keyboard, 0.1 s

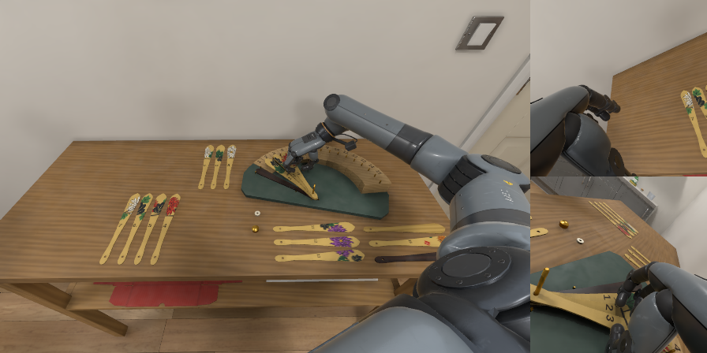R 105 531 542, -11 99 -5, -99 -12 -13, 11, tips 17 27 107, 26 65 109, 6 44 75, -13 40 66. L -487 272 206, 0 100 0, 42 0 -91, 96, tips 17 13 122, 29 -106 123, 6 -107 125, -18 -107 121. Base. Head -25 46. Camera 568, 0 72 70, 100 0 0

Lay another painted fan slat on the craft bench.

R> f1
